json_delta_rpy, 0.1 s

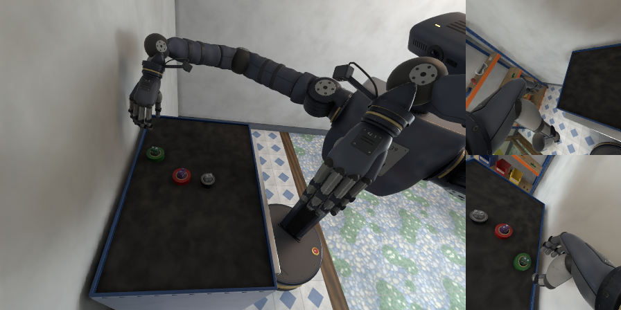R 477 -595 153, 0 0 -100, 87 49 0, 52, tips 15 13 124, 21 80 125, 4 80 125, -13 81 122, -27 83 109. L 435 -72 319, 0 0 -100, -100 0 0, 96, tips 15 12 123, 21 -106 124, 4 -106 125, -13 -107 122, -28 -104 102. Camera 766 -86 632, -58 -35 -73, -66 74 17

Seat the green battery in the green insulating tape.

{"done": true}
